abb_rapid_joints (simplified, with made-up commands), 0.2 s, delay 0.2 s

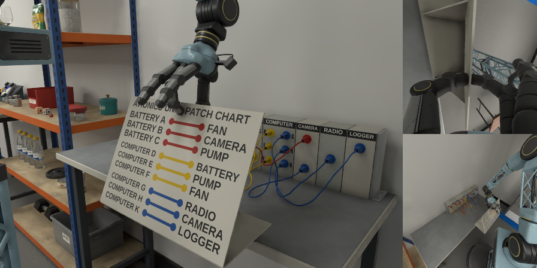R joints 75 42 18 119 143 -53 -5, 212 -434 279, -46 19 -87, -80 34 49, 0, tips 0 -13 157, 30 95 176, 0 7 160, -30 96 176. Torso joints 791. Base. Camera -469 -713 412, 92 31 -24, 32 -95 -1
MoveAbsJ [74.9,41.6,17.7,118.9,143.3,-53.1,-4.9], v10, fine, tool0;
g_MoveTo 0.0;
Set_thumb [0.0,-13.0,157.2];
Set_index [30.3,94.6,176.1];
Set_middle [0.0,6.7,159.6];
Set_ring [-30.3,95.9,175.7];
Set_torso [791.0];
Set_base [0.0,0.0,0.0];

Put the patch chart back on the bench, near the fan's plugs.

MoveAbsJ [68.7,41.4,20.7,121.1,146.6,-53.3,1.9], v300, fine, tool0;
Set_thumb [0.0,5.8,143.8];
Set_index [30.3,94.3,176.3];
Set_middle [0.0,-22.3,136.0];
Set_ring [-30.3,95.6,175.9];
